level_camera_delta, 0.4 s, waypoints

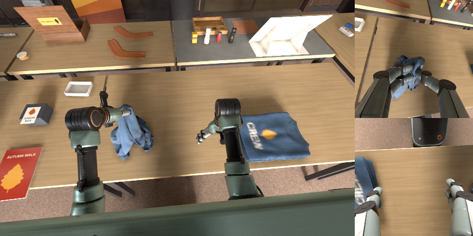R 170 695 331, 0 100 0, -100 0 -9, 126, tips 0 -75 146, 12 74 147, -12 74 147. L -228 572 393, 13 76 63, 99 -16 -1, 1, tips 0 10 144, 12 -9 145, -12 -8 145. Base. Head -5 58. Camera 1663, 0 84 54, 100 0 0

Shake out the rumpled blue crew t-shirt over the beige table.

R500500500 L509417522516511501499t500491496i500506498m500506498 B500500500
